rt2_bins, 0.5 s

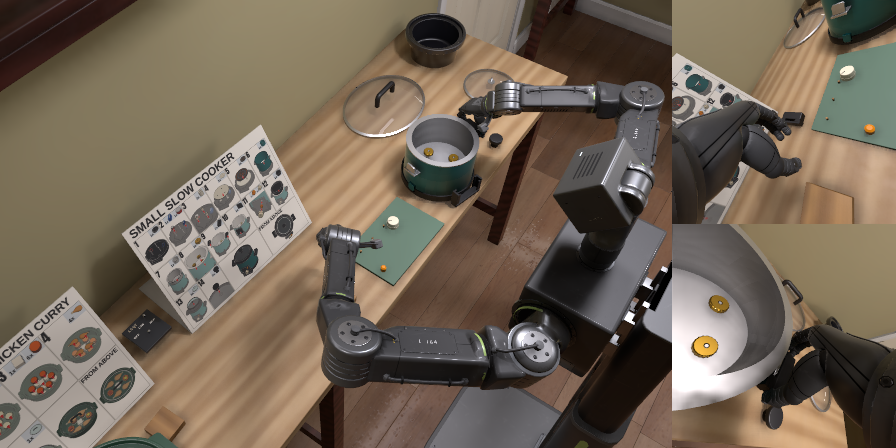R 495 -438 111, -5 -15 -99, 97 -24 -1, 55, tips 13 5 105, 19 73 105, 5 73 105, -9 36 47, -18 35 43. L 546 104 110, -5 -4 -100, -78 63 2, 34, tips 13 -16 104, 20 -62 106, 6 -63 105, -8 -34 55, -18 -33 50. Base. Camera 29 824 1399, 36 -49 -80, -81 -59 0

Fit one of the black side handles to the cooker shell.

0 128 128 128 128 128 128 35 128 113 128 128 140 128 128 139 128 128 127 131 128 128 128 128 128 128 128 128 128 151 128 128 128 128 128 128 128 128 128 128 128 128 128 128 128 128 128 128
